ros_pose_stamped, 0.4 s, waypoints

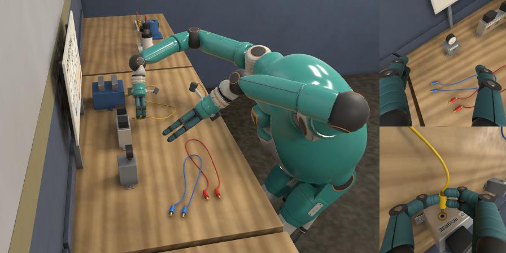R 585 -222 40, 6 56 -83, -3 83 56, 6, tips 0 -13 128, 12 10 129, -12 11 130. L 499 204 240, 71 -22 -67, -50 -82 -26, 126, tips 0 75 145, 12 -74 147, -12 -74 147. Base. Camera 672 1213 859, -17 -84 -51, -98 20 0
right_pose: {position: {x: 0.5846, y: -0.2219, z: 0.0395}, orientation: {x: -0.008, y: 0.955, z: 0.294, w: 0.032}}
right_gripper: {position: 0.0062}
right_thumb: {thumb_x: 0.0000, thumb_y: -0.0128, thumb_z: 0.1283}
right_index: {index_x: 0.0115, index_y: 0.0097, index_z: 0.1293}
right_middle: {middle_x: -0.0115, middle_y: 0.0113, middle_z: 0.1301}
left_pose: {position: {x: 0.4988, y: 0.2040, z: 0.2397}, orientation: {x: -0.864, y: 0.298, z: -0.406, w: 0.012}}
left_gripper: {position: 0.1261}
left_thumb: {thumb_x: 0.0000, thumb_y: 0.0751, thumb_z: 0.1455}
left_index: {index_x: 0.0115, index_y: -0.0741, index_z: 0.1465}
left_middle: {middle_x: -0.0115, middle_y: -0.0741, middle_z: 0.1465}
base: {forward: 0.0000, left: 0.0000, turn_left: 0.000}

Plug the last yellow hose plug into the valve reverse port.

right_pose: {position: {x: 0.6011, y: -0.2229, z: 0.0384}, orientation: {x: -0.017, y: 0.955, z: 0.294, w: 0.028}}
right_gripper: {position: 0.0000}
right_thumb: {thumb_x: 0.0000, thumb_y: 0.0002, thumb_z: 0.1199}
right_index: {index_x: 0.0115, index_y: -0.0005, index_z: 0.1238}
right_middle: {middle_x: -0.0115, middle_y: -0.0009, middle_z: 0.1236}
left_pose: {position: {x: 0.4990, y: 0.2040, z: 0.2396}, orientation: {x: -0.864, y: 0.298, z: -0.406, w: 0.012}}
base: {forward: 0.0001, left: 0.0000, turn_left: 0.000}
